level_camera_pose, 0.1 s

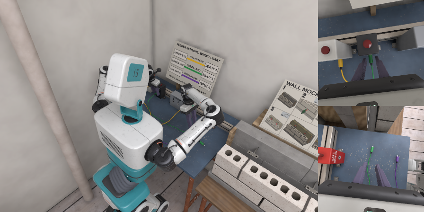R 223 1014 980, 20 96 -21, -71 0 -70, 35. L -18 1065 1388, 21 95 22, 72 0 -69, 34. Base. Camera 1130, 0 66 75, 100 0 0
R556753495520596479429500430035 L496766597521595522572500431034 B500500500

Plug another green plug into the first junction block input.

R557754494520596479428500430035 L495765597
